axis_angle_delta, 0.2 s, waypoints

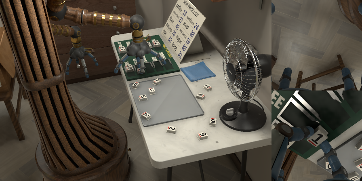R 404 -128 781, 0 0 -100, -24 -97 0, 24, tips 0 -22 178, 140 0 161, 0 22 179, -139 0 161. L 198 419 567, 0 0 -100, 0 -100 0, 195, tips 0 110 179, 110 0 179, 0 -110 179, -110 0 179. Base. Camera -242 -1572 1774, 31 75 -58, 90 -44 -8

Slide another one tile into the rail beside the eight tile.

right position: 0.0 0.2 -0.3; gripper: 0.9; thumb: 0.0 0.5 -0.2; index: 0.0 0.0 -0.1; middle: 0.0 -0.8 -0.3; ring: 0.0 0.0 0.0
left position: 0.0 0.0 0.0; rotation: 0.84 -0.54 0.02 0.1
base: 0.0 0.0 0.0
